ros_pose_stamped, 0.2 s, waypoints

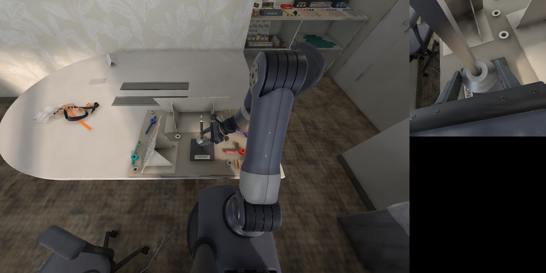R 422 165 146, -1 77 -64, 100 1 0, 62. Base. Head 0 56. Camera 12 154 778, 56 0 -83, 0 -100 0
pose: {position: {x: 0.4222, y: 0.1653, z: 0.1464}, orientation: {x: -0.639, y: -0.642, z: -0.298, w: 0.302}}
gripper: {position: 0.0623}
base: {forward: 0.0000, left: 0.0000, turn_left: 0.000}
head: {pan: -0.002, tilt: 0.979}

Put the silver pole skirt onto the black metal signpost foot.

pose: {position: {x: 0.4220, y: 0.1648, z: 0.1401}, orientation: {x: -0.644, y: -0.638, z: -0.298, w: 0.299}}
gripper: {position: 0.0524}
base: {forward: 0.0002, left: -0.0007, turn_left: 0.000}
head: {pan: 0.003, tilt: 0.979}
